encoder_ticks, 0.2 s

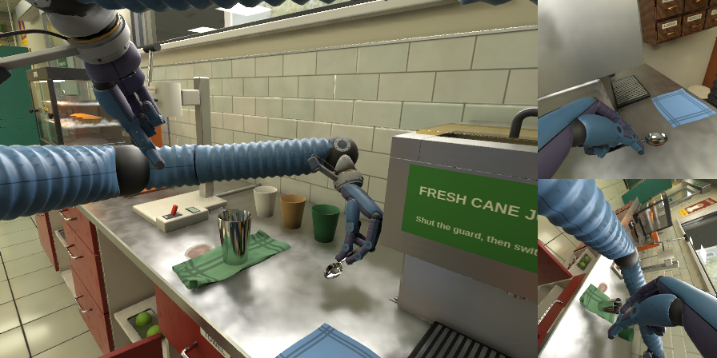R joints 110 5 -79 122 69 -83 43, 414 249 1210, 40 -15 -91, 34 94 0, 12, tips 16 22 144, 15 64 142, 6 34 82, -9 32 71. L joints 80 35 -76 79 121 -83 -33, 734 119 978, -48 -2 -88, -9 100 3, 0, tips 16 -30 144, 16 -49 142, 6 -36 76, -9 -33 63. Torso joints 381. Camera 224 -176 1301, 67 69 -27, 72 -70 1
3302,2102,1155,3438,2838,1107,2542,12,16,22,144,15,64,142,6,34,82,-9,32,71,2953,2445,1180,2946,3429,1099,1669,0,16,-30,144,16,-49,142,6,-36,76,-9,-33,63,381

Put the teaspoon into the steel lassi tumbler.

3302,2102,1155,3438,2838,1106,2542,12,15,19,143,15,64,142,6,34,81,-9,32,70,2966,2489,1210,3001,3431,1110,1612,0,16,-33,144,16,-46,141,6,-36,74,-9,-33,62,380
